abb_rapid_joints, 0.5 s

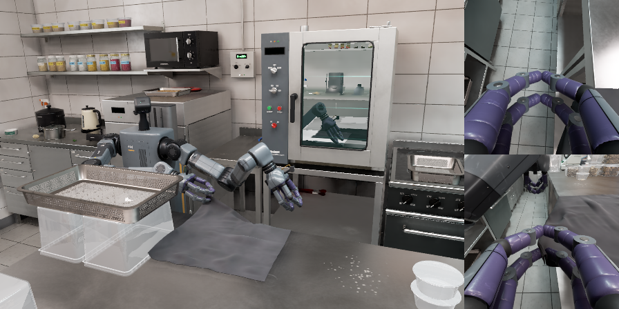R joints 80 -18 -92 87 47 -25 126, 370 585 60, 0 94 -34, 100 0 0, 0, tips 22 -3 176, 22 9 177, -22 13 177, -22 -5 176. L joints 2 65 41 78 20 -100 139, 344 977 56, -2 58 -82, 100 6 1, 0, tips 22 7 176, 22 -8 176, -22 -10 176, -22 6 176. Torso joints 460. Camera 1788 1347 705, -88 -40 -27, -41 91 -3
T_ROB_R: MoveAbsJ [79.7,-17.6,-91.6,86.7,46.7,-24.8,125.6], vmax, fine, tool0;
T_ROB_R: g_MoveTo 0.0;
T_ROB_R: Set_thumb [22.1,-3.3,176.1];
T_ROB_R: Set_index [22.1,8.8,177.1];
T_ROB_R: Set_middle [-22.1,12.6,176.5];
T_ROB_R: Set_ring [-22.1,-5.3,176.3];
T_ROB_L: MoveAbsJ [2.1,64.9,41.3,77.8,20.0,-100.1,139.2], vmax, fine, tool0;
T_ROB_L: g_MoveTo 0.0;
T_ROB_L: Set_thumb [22.1,7.3,175.8];
T_ROB_L: Set_index [22.1,-8.4,176.3];
T_ROB_L: Set_middle [-22.1,-9.8,175.7];
T_ROB_L: Set_ring [-22.1,6.5,175.8];
Set_torso [459.8];

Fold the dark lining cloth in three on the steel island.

T_ROB_R: MoveAbsJ [78.2,-18.0,-91.2,89.2,44.0,-27.2,127.3], vmax, fine, tool0;
T_ROB_R: Set_thumb [22.1,26.2,157.2];
T_ROB_R: Set_index [22.1,-33.9,148.5];
T_ROB_R: Set_middle [-22.1,-30.6,149.1];
T_ROB_R: Set_ring [-22.1,35.2,147.9];
T_ROB_L: MoveAbsJ [0.3,62.6,46.1,80.2,17.6,-101.6,136.2], vmax, fine, tool0;
T_ROB_L: Set_thumb [22.1,5.1,173.6];
T_ROB_L: Set_index [22.1,-2.9,173.9];
T_ROB_L: Set_middle [-22.1,-5.6,174.3];
T_ROB_L: Set_ring [-22.1,2.3,174.3];
